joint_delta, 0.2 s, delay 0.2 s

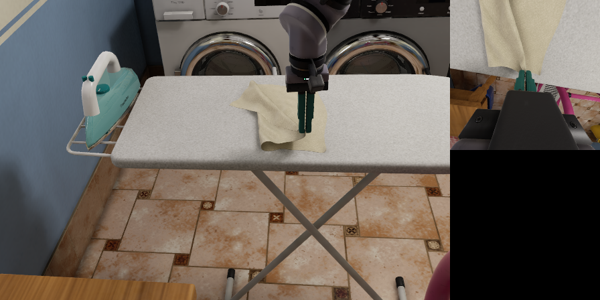R joints -56 50 3 88 -16 49 42, 561 455 937, 0 0 -100, 10 -100 0, 2. Camera -301 474 1554, 78 14 -62, 12 -99 -8

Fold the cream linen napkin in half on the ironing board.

R514511500546515433509503
